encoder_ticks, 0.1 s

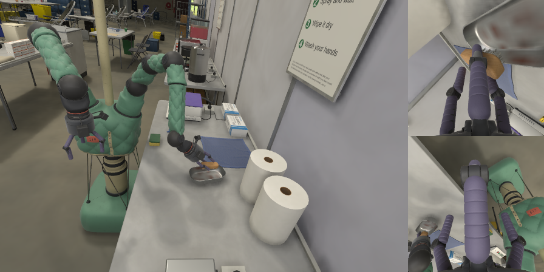R joints -31 51 -2 72 -18 70 39, 571 104 261, 0 0 -100, 0 -100 0, 102. L joints 32 23 27 91 89 -60 -132, 408 605 102, -17 72 -67, 8 -67 -74, 42. Torso joints 168. Camera 1212 427 759, -84 14 -52, 8 99 14
1695,2631,2027,2869,1841,2845,2492,102,2406,2308,2360,3078,3063,1369,541,42,168

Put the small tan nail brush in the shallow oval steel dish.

1695,2631,2027,2869,1841,2844,2492,102,2413,2309,2367,3083,3054,1368,556,32,168
